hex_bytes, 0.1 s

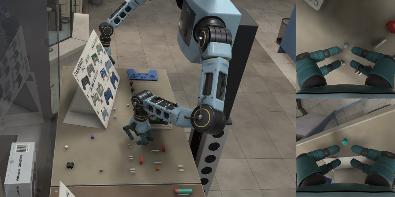R -126 1053 1687, -5 97 -24, 98 0 -20, 22, tips 19 -19 109, 19 19 109, -19 19 109, -19 -19 109. L 86 1053 1149, 2 100 2, 73 0 -68, 21, tips 19 19 109, 19 -18 109, -19 -18 109, -19 18 109. Base. Camera 1069, 7 58 81, 99 -12 0

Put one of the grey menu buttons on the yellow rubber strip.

800800800800800800CCF8008008008008008008008008008008008007FB8057FA7FF7B97F8CEF800800800800800800800800800800800800800800800
